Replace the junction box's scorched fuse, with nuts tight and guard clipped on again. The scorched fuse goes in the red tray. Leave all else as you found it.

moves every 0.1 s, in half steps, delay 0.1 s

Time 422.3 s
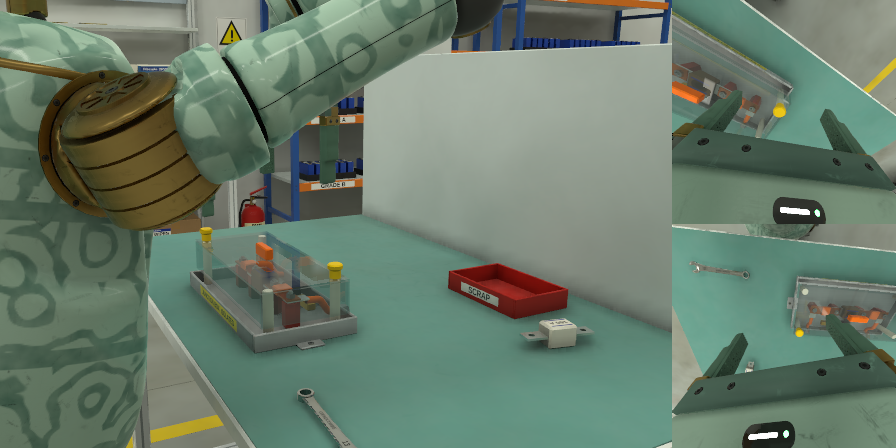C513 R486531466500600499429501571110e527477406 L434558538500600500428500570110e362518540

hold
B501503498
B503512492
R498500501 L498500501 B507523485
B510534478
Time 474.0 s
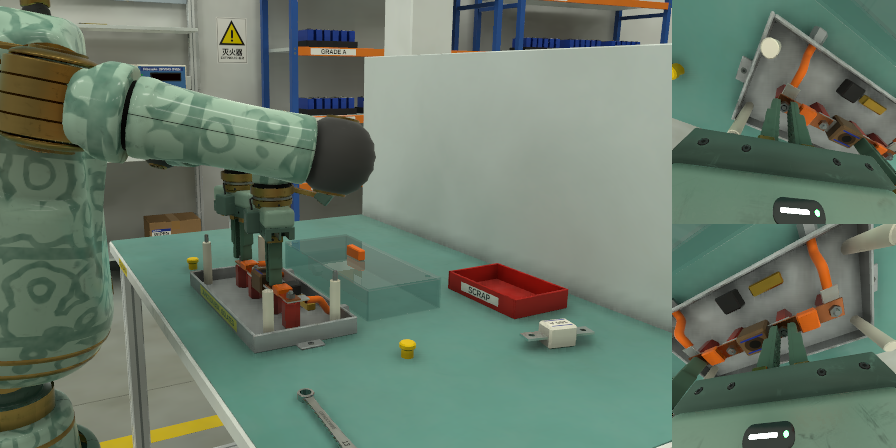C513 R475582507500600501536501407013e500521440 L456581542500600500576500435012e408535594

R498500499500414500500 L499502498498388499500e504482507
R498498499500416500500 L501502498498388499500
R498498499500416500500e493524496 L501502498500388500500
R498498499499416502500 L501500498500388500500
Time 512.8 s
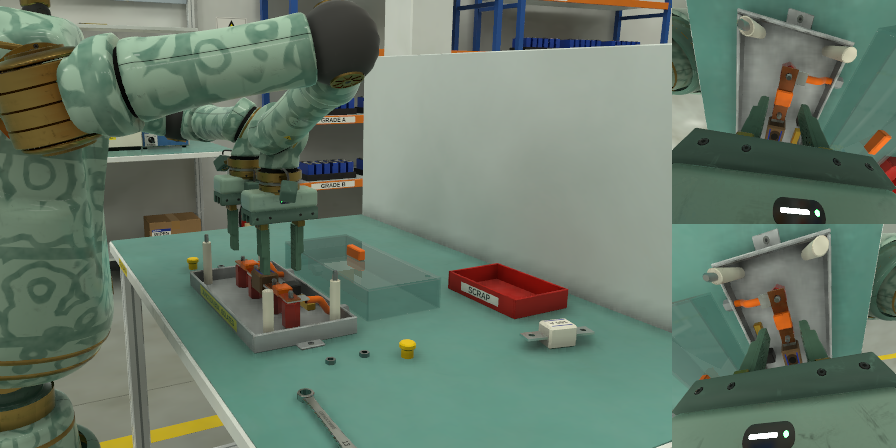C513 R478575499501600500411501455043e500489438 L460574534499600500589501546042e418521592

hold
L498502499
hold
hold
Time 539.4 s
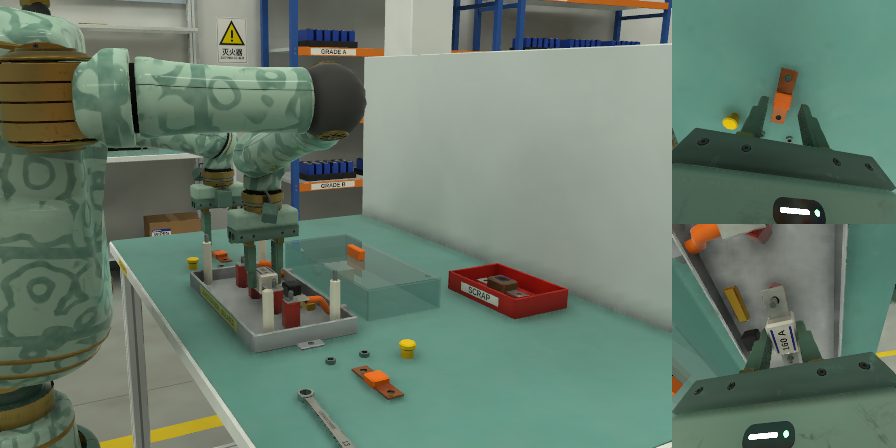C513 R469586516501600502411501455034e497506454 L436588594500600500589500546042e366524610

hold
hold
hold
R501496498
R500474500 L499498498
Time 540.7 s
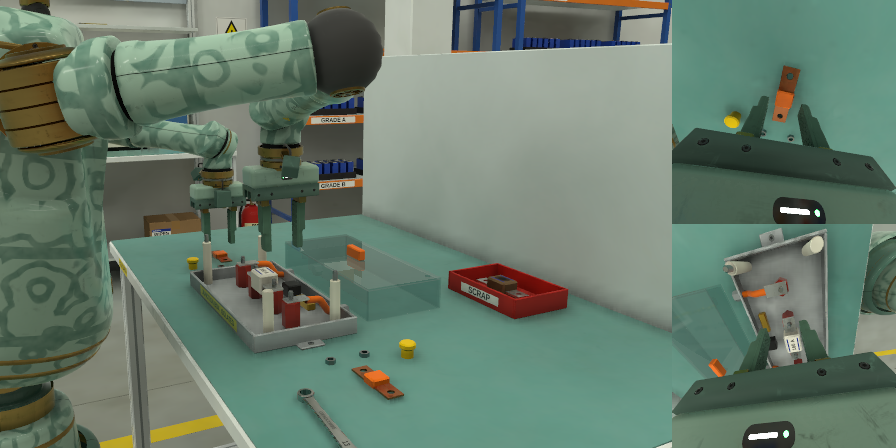C513 R480565498501600503411502454043e501492430 L436588593500600500589500546042e367524610

R560498396 L499500498
R565500395496500499500
R567504395
R567504395 L501500498
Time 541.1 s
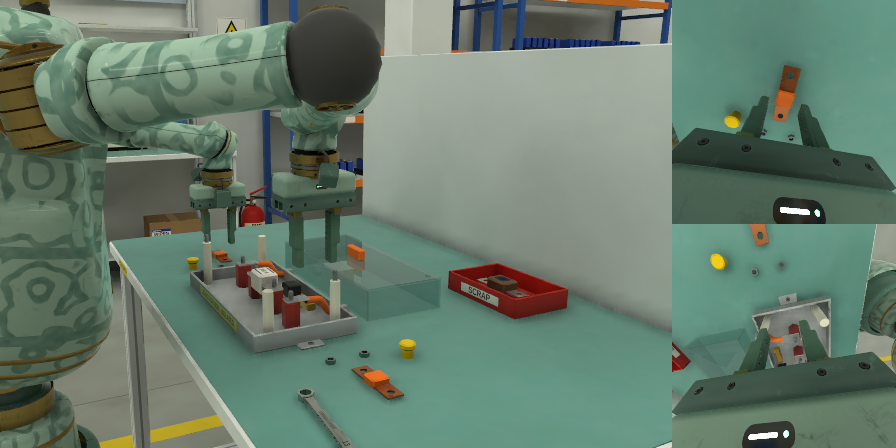C513 R494565475501600502411502454043e498495403 L436588593500600500589500546042e367524610

R564504397
R558514405
R550530418
R535546443 L500500500
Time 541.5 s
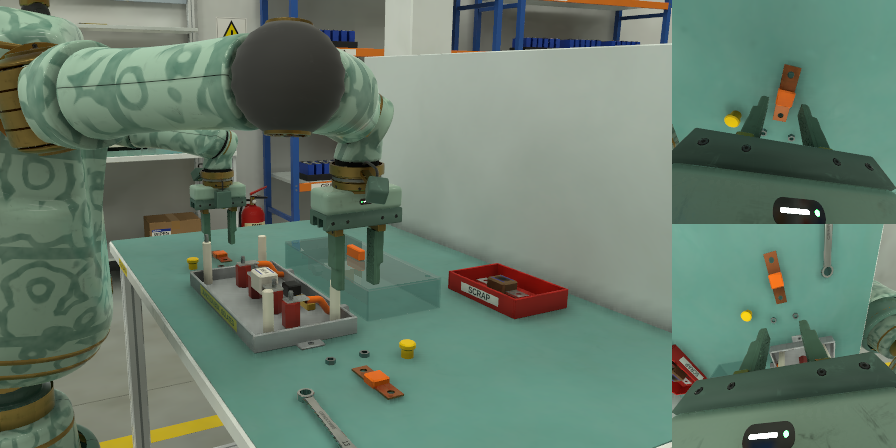C513 R508566453501600502411502454043e489499384 L436588592500600500589500546042e367524610

R519558468
R507564487
R503562497
R500552500
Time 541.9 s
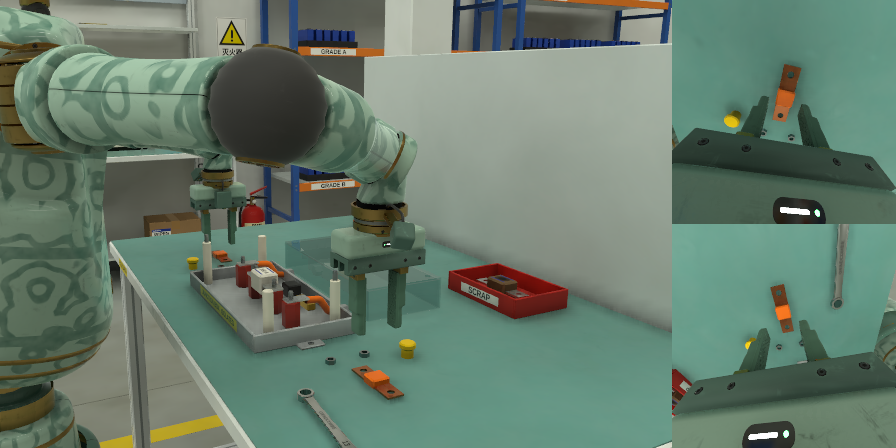C513 R513580445501600501411501454043e487506381 L436588592500600500589500546042e367524610

R500540500 L501500498
R498524499
R498510499
hold
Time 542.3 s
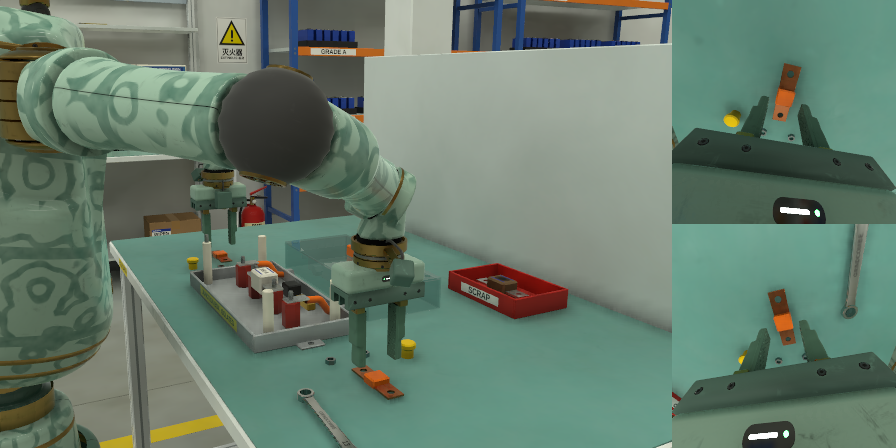C513 R513588445501600501411501454043e488508382 L436588592500600500589500546042e367524610

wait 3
R498500499
hold
hold
R500500500
hold
hold
R500510500 L499512502499500498500
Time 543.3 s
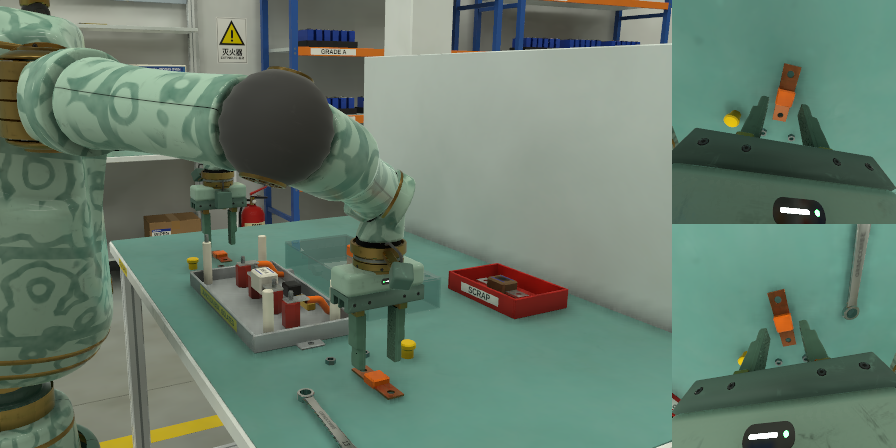C513 R513588445501600501411501454043e488508382 L436588592500600500589500546042e367524610

R502522501498500501500 L499524504
R500526500 L499526504
R500524500e506500508 L498524501
R498516499e504502507 L498516499500498500500
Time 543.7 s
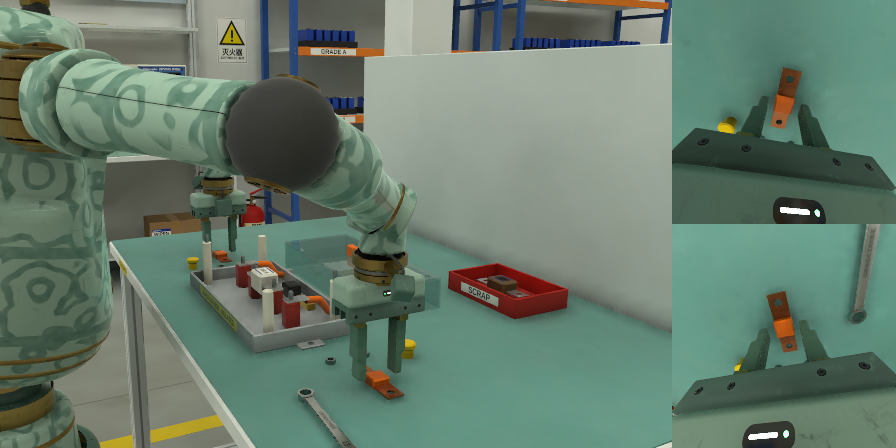C513 R513594445500600500411500454043e490510384 L436594593501600499589500546042e367526609

R500506500e500502500 L498508499
L498504499
R498502499
R498500499
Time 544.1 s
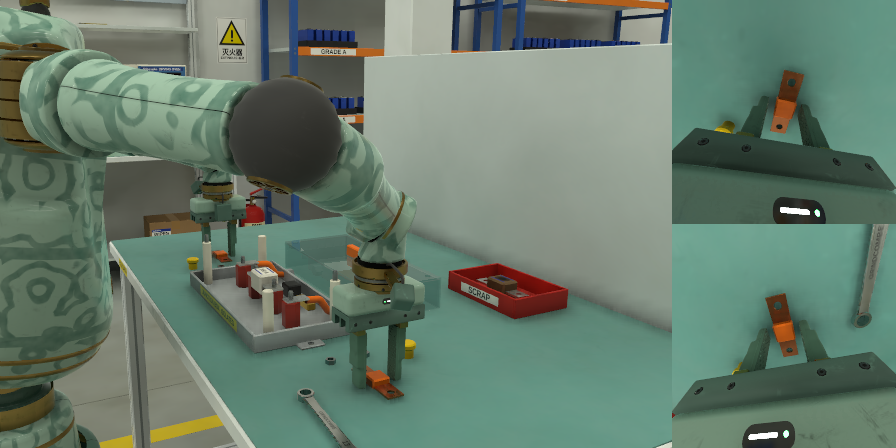C513 R513595445500600500411500454043e490510384 L436595593501600499588500547042e367527609

R500498500500500500460 L500498500500500500460
R500498500500500500460 L500498500500500500460
R500500500500500500475 L500500500500500500473
hold
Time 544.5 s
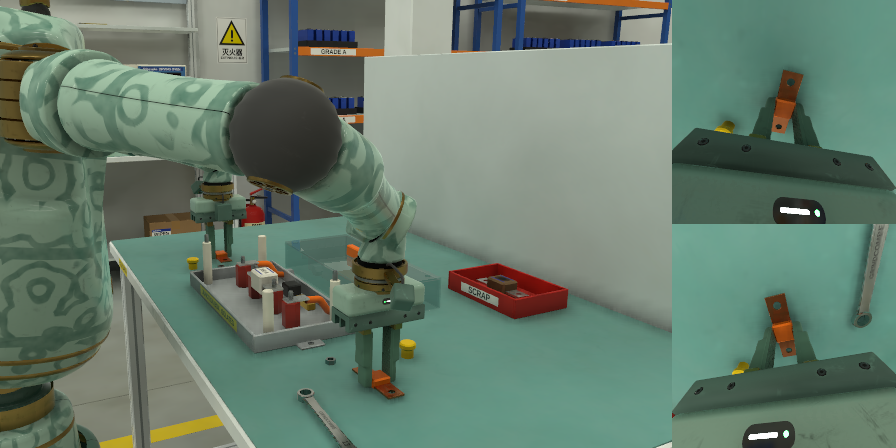C513 R513595445500600500411500454025e490510384 L436595593501600499588500547025e367527609

R498498499 L500496500
R500488500 L500486500
R501476498 L500476500
R499468498 L498470499
R499470498 L498470499
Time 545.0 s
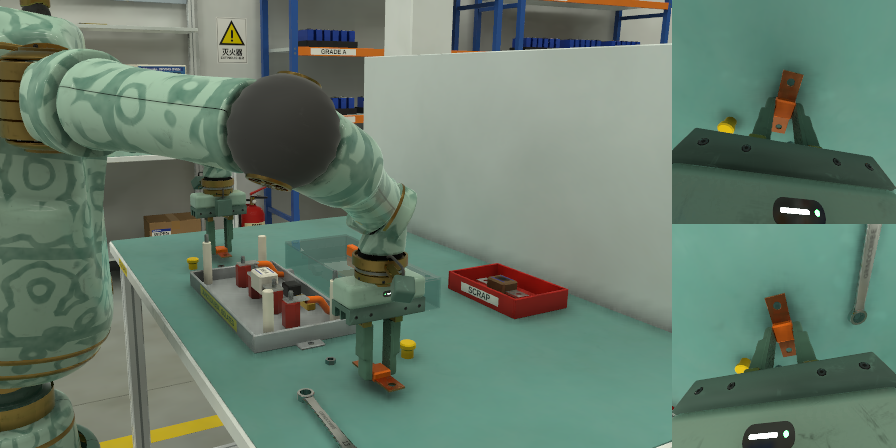C513 R513591445500600500411500454025e489509383 L436591593501600499588500547025e366525610

R500478500 L501478498
R500486500 L500488500
L500494500
hold
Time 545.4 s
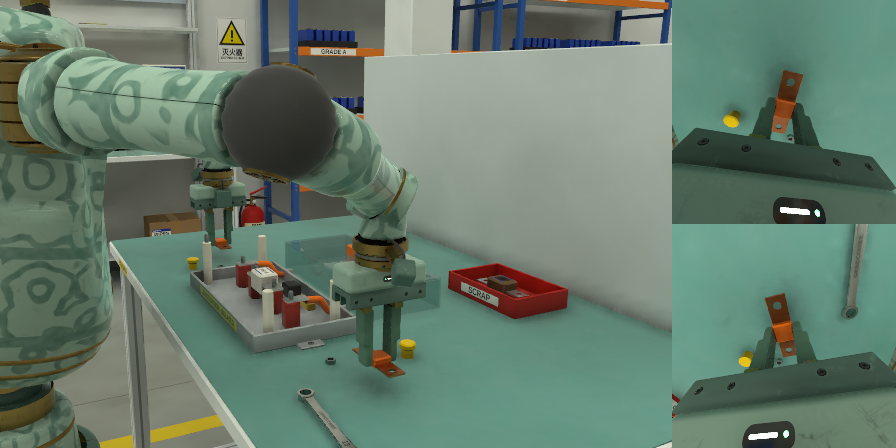C513 R513588445500600500411500454025e488507382 L436588593501600499589500547025e366524610

hold
hold
R500474500 L498474499
R498448501 L499446496
R494420507 L503420488
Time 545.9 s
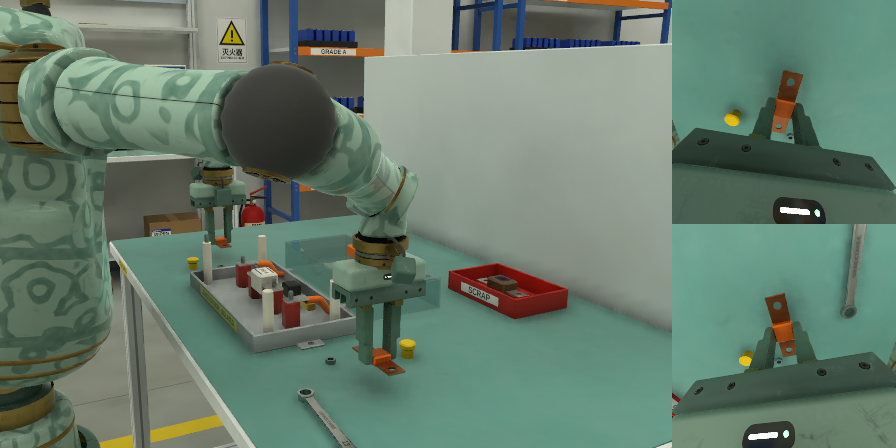C513 R513586445500600500411500454025e488507382 L436585593501600499588500547025e366523610

R485406519 L509408473
R469426548 L521426443
R453456577e532466552 L530454415
R443482593500500500500 L538478400
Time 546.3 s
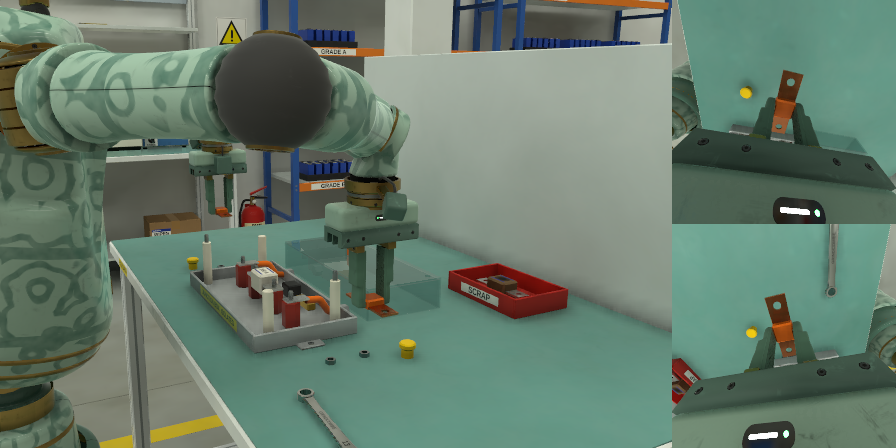C513 R510568450501600500411501454025e489501383 L438568586501600499588499547025e370517611

R434494596 L542492395
R431502598500500500500 L544498394500500500500
R431502600 L544500394
R433502600502502501500 L545500392
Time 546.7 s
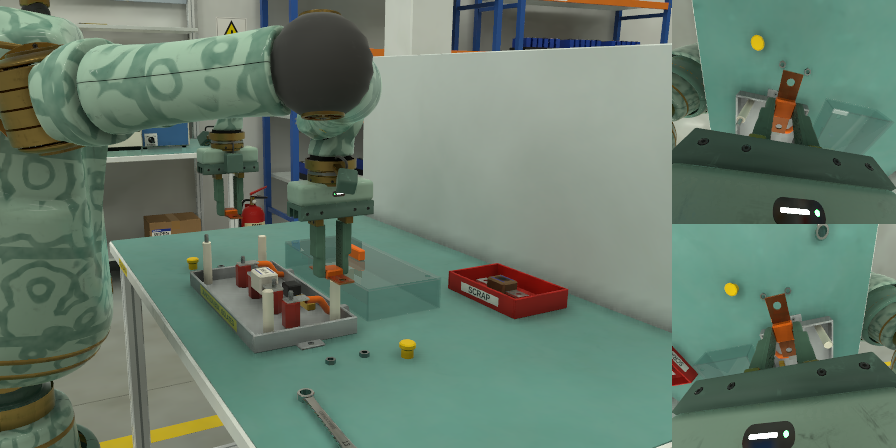C513 R496566471501600499411501454025e498496402 L447565564500600500588500547025e391517608

R435500597 L544498394
R442506586 L540504403e586508448
R451514570 L531514419e566518451
R466528545 L520528447e540526465
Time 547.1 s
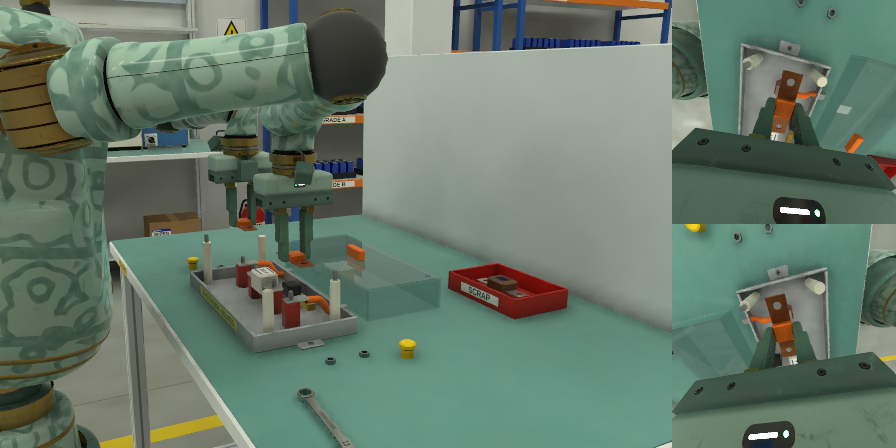C513 R481568494501600499411501455025e501494430 L458566539500600500588500547025e416518594

R482538522 L510538471501500498500e516532479
R493538511 L503540488
R497532505 L501534496
R498520501501500498500 L500522500
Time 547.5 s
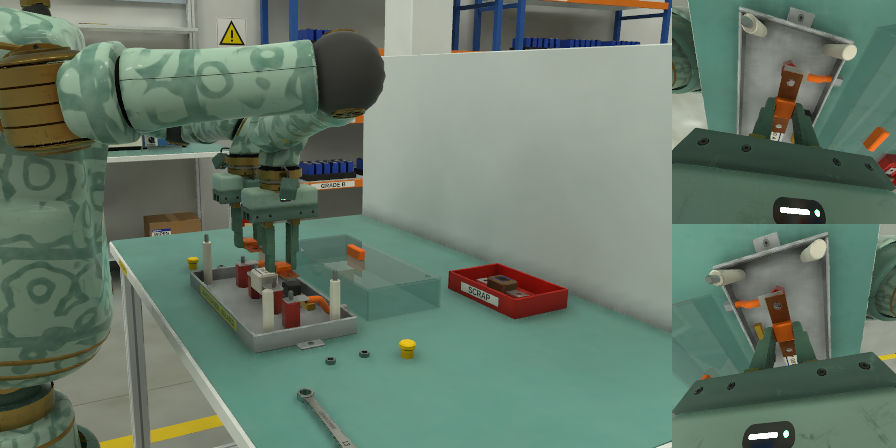C513 R478575499501600500411501455025e502498435 L460574533500600501588499547025e418523591

R498508499 L499510502
L498504501
hold
hold
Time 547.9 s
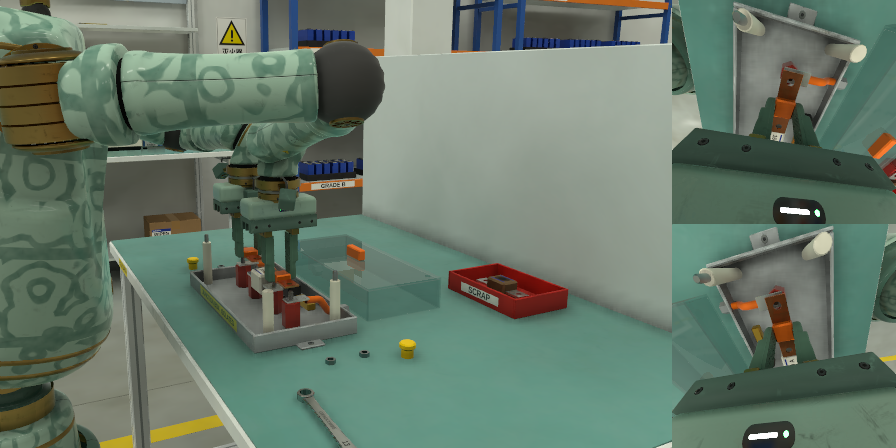C513 R478578499502600500411502455025e502500435 L460577533501600500588499547025e417526591

hold
hold
R502506501 L498504501499500502500
R502512501499500502500 L497510503
R500512500 L498510501
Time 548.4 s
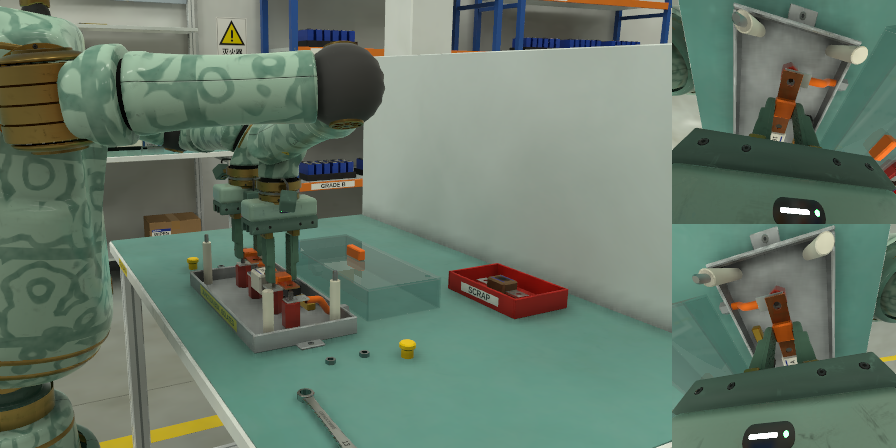C513 R478579499501600500411501455025e502501435 L460578533500600500588500547025e417526591

R500508500 L500508500
R501506498 L498508499
R501504498 L496506499
R500502500
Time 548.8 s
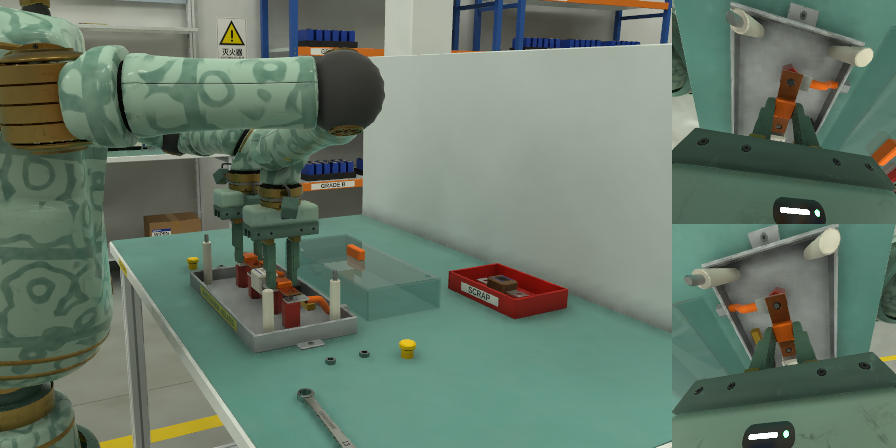C513 R478581499501600500411500455025e502503435 L460580533500600500588500547025e416528591

hold
L498502501
hold
R498500499
R500504500 L498504501
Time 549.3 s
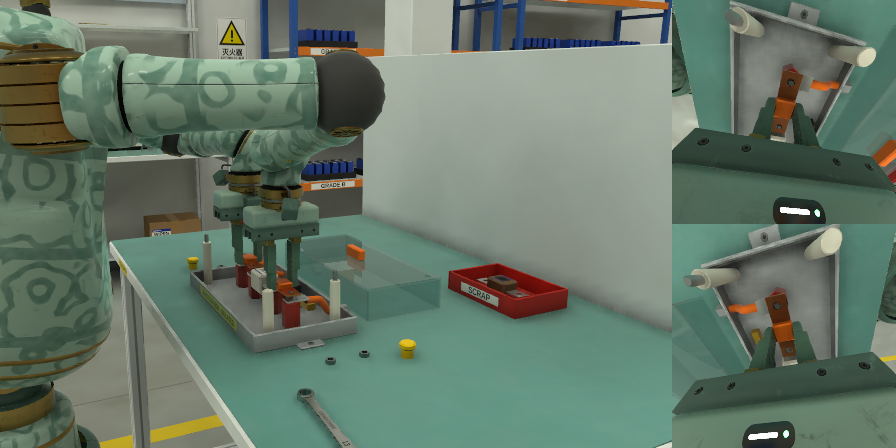C513 R478581499501600500411501455025e502503435 L460580533500600500588500547025e416528591

R500508500 L497510503
R500508500 L497512503
R498508499 L497510503
hold
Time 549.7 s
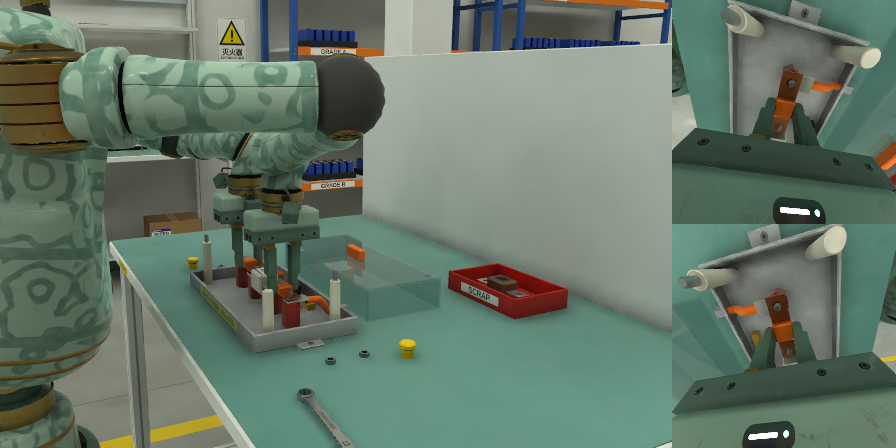C513 R478583499501600499411500455025e502504436 L460582533500600499588500547025e416529591

hold
hold
R498500499500500500515 L497502503500500500515
hold
hold
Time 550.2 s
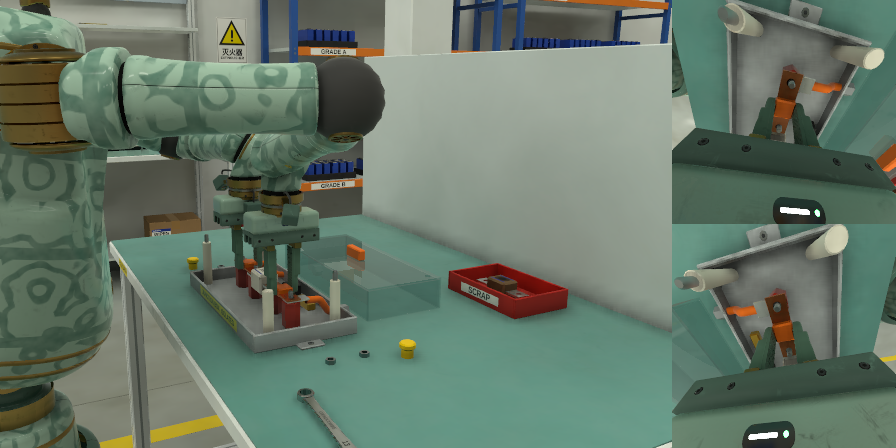C513 R478583499501600500411500455028e502505435 L459583534500600499588500547037e415530591

hold
R500486500 L501490498
R500460500 L501474498
R503436495501490498500 L498454501
